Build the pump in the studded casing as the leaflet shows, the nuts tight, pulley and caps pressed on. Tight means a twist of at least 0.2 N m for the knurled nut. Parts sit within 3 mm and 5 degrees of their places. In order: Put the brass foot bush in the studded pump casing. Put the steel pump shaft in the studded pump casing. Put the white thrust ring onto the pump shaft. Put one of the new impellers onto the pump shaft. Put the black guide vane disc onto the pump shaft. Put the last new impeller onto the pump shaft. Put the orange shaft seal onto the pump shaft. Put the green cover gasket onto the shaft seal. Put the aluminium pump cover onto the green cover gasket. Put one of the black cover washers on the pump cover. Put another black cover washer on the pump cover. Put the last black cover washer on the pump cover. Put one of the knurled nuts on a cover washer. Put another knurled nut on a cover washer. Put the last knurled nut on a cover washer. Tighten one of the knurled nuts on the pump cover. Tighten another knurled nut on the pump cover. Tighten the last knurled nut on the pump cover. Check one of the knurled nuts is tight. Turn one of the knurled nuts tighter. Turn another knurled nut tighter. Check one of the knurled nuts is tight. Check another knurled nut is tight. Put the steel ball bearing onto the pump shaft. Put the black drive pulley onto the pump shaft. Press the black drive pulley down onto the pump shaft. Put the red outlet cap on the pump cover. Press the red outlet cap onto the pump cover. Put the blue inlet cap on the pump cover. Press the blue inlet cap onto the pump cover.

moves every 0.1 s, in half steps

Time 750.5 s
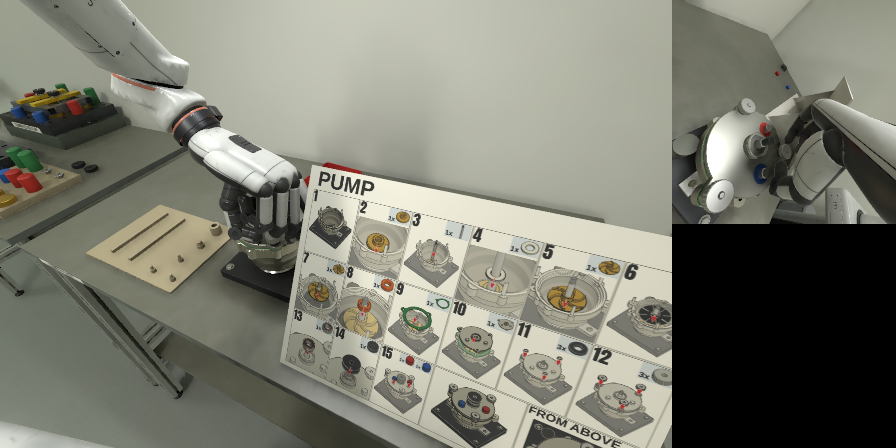C539 R472587342502596471599494486021t523537655i524596656m509562598r486558585l469556577e442460282

Ri500499501m500500507r500499508l501500507
Rm500500505
hold
Rr500500501l500500501
hold
R501498497500496500500t500501500
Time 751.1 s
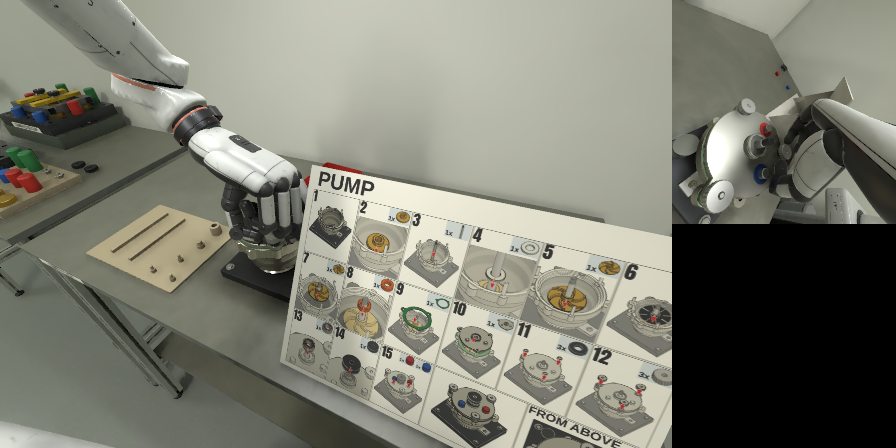C539 R472587342502596471599494486019t524538655i524595657m509562605r486557594l470556584e442460282

R501498497500490500500
R499498498500482500500
R499498498500472500500
R501498497500468500500
R502498499502468499500
